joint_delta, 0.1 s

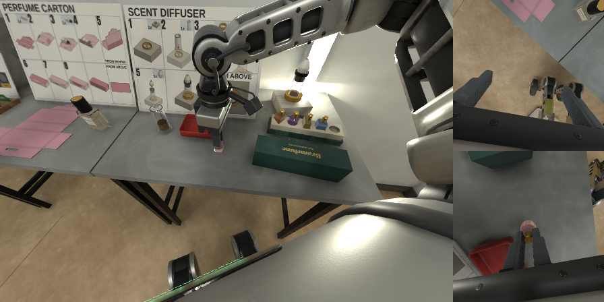R joints 113 32 -113 114 -75 74 20, 382 -99 44, 0 0 -100, -83 56 0, 13. L joints -26 132 37 82 126 -98 17, 432 367 255, 0 0 -100, 0 -100 0, 110. Torso joints 238. Base. Head -20 52. Camera 111 -26 345, 58 -21 -78, -34 -94 0

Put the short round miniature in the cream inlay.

R500500500500500500500495 B500500500 E501500
